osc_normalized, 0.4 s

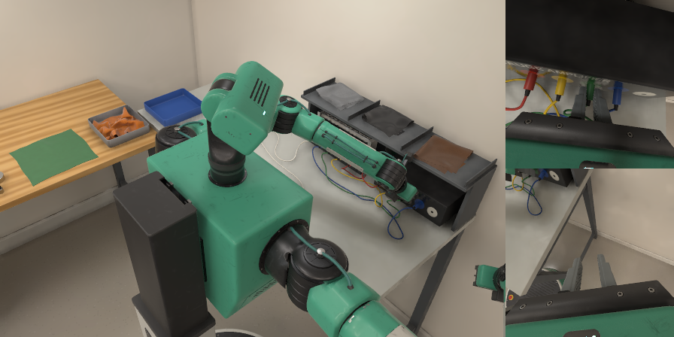R 497 -441 1009, 48 33 -81, 55 -83 -1, 26. L 714 -74 891, 60 0 -80, 0 -100 1, 12. Base. Camera -343 -571 1891, 49 59 -64, 77 -64 0

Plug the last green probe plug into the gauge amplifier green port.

[-0.004, 0.001, 0.002, 0.000, 0.000, 0.000, 0.52, 0.013, 0.002, 0.003, -0.001, -0.003, -0.007, 0.59, -0.002, 0.001, 0.001]
